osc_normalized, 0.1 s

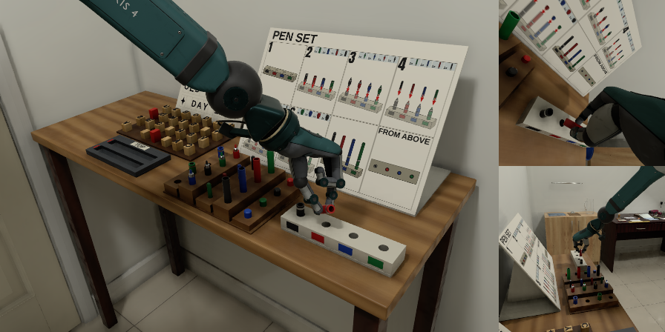R 669 -251 875, 2 -30 -95, 100 -1 2, 1, tips 16 34 124, 16 56 125, 7 45 63. Camera 322 -692 1257, 39 78 -48, 88 -48 -7

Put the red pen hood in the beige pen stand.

[0.003, 0.005, 0.004, -0.059, 0.001, 0.071, 1.00, 0.003, 0.006, 0.005, 0.000, 0.000, 0.000, 0.000, 0.000, 0.000]
